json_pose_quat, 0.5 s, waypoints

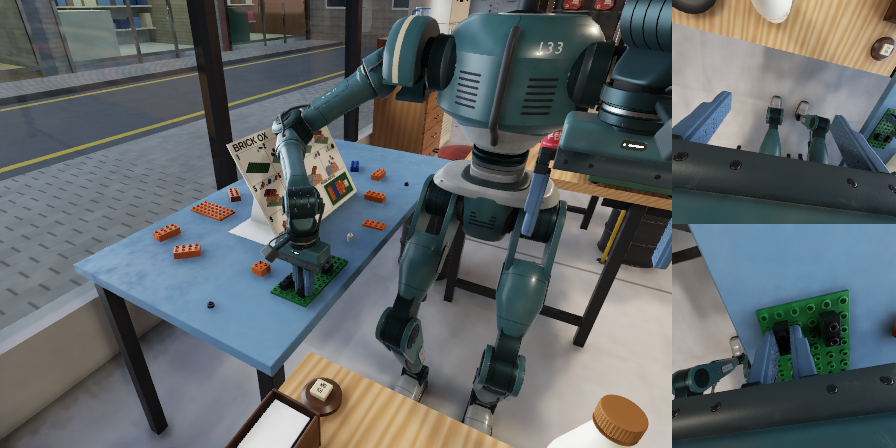R 400 -286 24, 0 0 -100, 0 -100 0, 15. L 512 169 360, 0 0 -100, 0 -100 0, 110. Base. Camera 946 109 575, -75 -43 -50, -50 87 0
{"right": {"position": [0.400, -0.286, 0.024], "rotation": [0.001, 1.000, 0.000, 0.002], "gripper": 0.015}, "left": {"position": [0.512, 0.169, 0.360], "rotation": [0.000, -1.000, 0.000, 0.000], "gripper": 0.110}, "base": [0.000, 0.000, 0.000]}

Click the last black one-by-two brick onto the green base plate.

{"right": {"rotation": [0.001, 1.000, 0.001, 0.002], "gripper": 0.031}, "left": {"position": [0.512, 0.168, 0.359]}}
